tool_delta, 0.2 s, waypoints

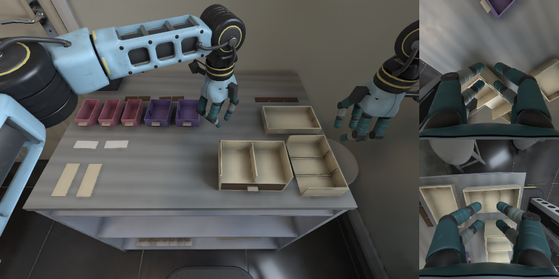R 336 369 308, -1 100 -1, -4 -1 -100, 24, tips 19 -20 131, 19 20 131, -19 20 131, -19 -20 131. L 21 387 372, 0 100 1, 69 -1 72, 17, tips 19 17 131, 19 -16 131, -19 -16 131, -19 16 131. Base. Head 0 53. Camera 536, 0 80 60, 100 0 0

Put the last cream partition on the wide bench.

R500500500t500499500i500501499m500500500r500500500 L467500496500500525501t500500499i500500500m500499500r500500500 B500500500
